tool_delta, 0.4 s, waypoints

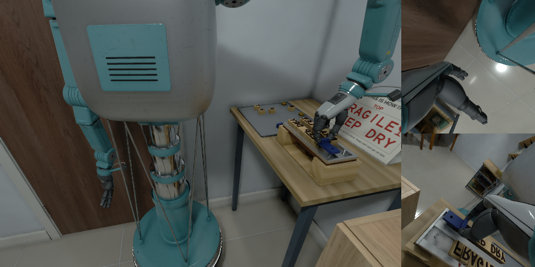R 363 351 529, 0 100 -6, -98 -1 -19, 12, tips 15 28 124, 15 65 125, 7 45 63. L -435 726 611, -4 57 -82, 25 -79 -56, 96, tips 15 12 123, 21 -106 124, 4 -106 125. Base. Camera 1268, -1 52 85, 100 3 0

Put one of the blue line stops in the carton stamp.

R501502501500500500488t501520494i504481494m500500500 Lt500500500
